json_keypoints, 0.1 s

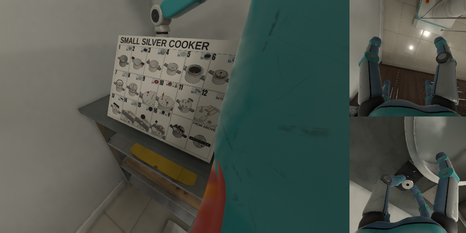R 491 -603 109, 0 0 -100, -3 100 0, 17, tips 0 -15 123, 75 0 122, 0 15 122, -85 0 118. L 300 297 168, 0 0 -100, -50 -87 0, 126, tips 0 73 123, 73 0 123, 0 -73 123, -73 0 123. Base. Head -60 38. Camera 119 -75 292, 39 -68 -62, -87 -50 0
{"right": {"points": [490.7, -603.2, 229.0, 491.6, -621.8, 109.1, 490.3, -585.1, 109.0], "thumb": [0.0, -15.1, 122.6], "index": [75.2, 0.0, 121.6], "middle": [0.0, 15.0, 122.4], "ring": [-84.5, 0.0, 117.8]}, "left": {"points": [299.7, 297.1, 287.9, 263.3, 234.1, 167.8, 336.2, 360.7, 168.1], "thumb": [0.0, 72.7, 123.1], "index": [72.8, 0.0, 123.1], "middle": [0.0, -72.8, 123.1], "ring": [-72.8, 0.0, 123.1]}, "base": [0.0, 0.0, 0.000], "head": [-1.046, 0.662]}

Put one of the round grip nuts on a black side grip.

{"right": {"points": [491.2, -603.4, 226.2, 491.8, -614.7, 106.2, 491.1, -592.7, 106.2], "thumb": [0.0, -0.5, 114.5], "index": [74.8, 0.0, 121.8], "middle": [0.0, -6.4, 109.6], "ring": [-85.4, 0.0, 117.4]}, "left": {"points": [299.7, 297.1, 287.9, 263.2, 234.1, 167.8, 336.1, 360.7, 168.1]}, "base": [0.1, 0.0, 0.000], "head": [-1.044, 0.663]}
